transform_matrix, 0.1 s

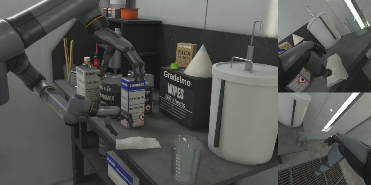R 595 38 401, 0 0 -100, 100 0 0, 96, tips 17 -13 122, 29 106 123, 6 107 125, -18 107 121. L 497 358 79, 49 20 -85, -78 -32 -53, 59, tips 17 -9 123, 27 -85 124, 6 -85 124, -13 -40 67. Camera 857 -715 598, -25 92 -30, 96 27 3
right matrix: -0.001 1.000 0.000 0.595 1.000 0.001 0.000 0.038 0.000 0.000 -1.000 0.401; gripper: 0.096; thumb: 0.017 -0.013 0.122; index: 0.029 0.106 0.123; middle: 0.006 0.107 0.125; ring: -0.018 0.107 0.121
left matrix: 0.379 -0.783 0.494 0.497 -0.925 -0.323 0.198 0.358 0.004 -0.532 -0.847 0.079; gripper: 0.059; thumb: 0.017 -0.009 0.123; index: 0.027 -0.085 0.124; middle: 0.006 -0.085 0.124; ring: -0.013 -0.040 0.067

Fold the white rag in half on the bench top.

right matrix: -0.001 1.000 -0.001 0.595 1.000 0.001 0.000 0.038 0.000 -0.001 -1.000 0.401
left matrix: 0.388 -0.850 0.357 0.514 -0.922 -0.359 0.147 0.370 0.003 -0.386 -0.922 0.078; gripper: 0.060; ring: -0.013 -0.041 0.067
